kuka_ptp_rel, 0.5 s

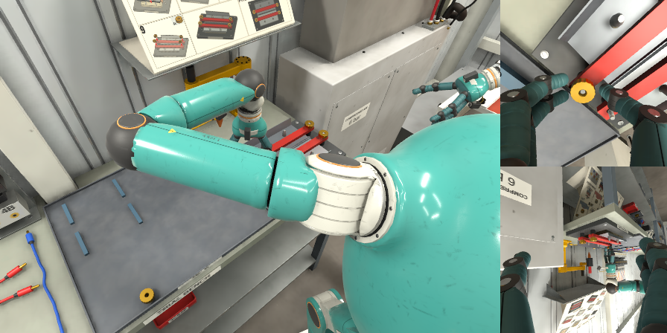R joints 13 59 28 120 111 -80 -137, 398 -284 152, 26 79 -56, -95 31 0, 126, tips 0 -75 146, 12 74 147, -12 74 147. L joints 85 82 -64 123 -91 83 -53, 420 260 71, 0 0 -100, -42 -91 0, 37, tips 0 28 145, 12 -26 146, -12 -26 146. Torso joints 412. Base. Camera -146 431 683, 64 -20 -74, -29 -96 0

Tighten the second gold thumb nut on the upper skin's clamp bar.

R: PTP_REL {A1 -0.12, A2 -0.15, A3 -0.27, A4 -0.11, A5 -0.17, A6 0.03, A7 -0.19}
L: PTP_REL {A1 0.42, A2 -0.05, A3 -0.88, A4 -0.01, A5 0.01, A6 -0.51, A7 54.60}
L: GRIP(37.0)
SET_torso({t1 1.4})
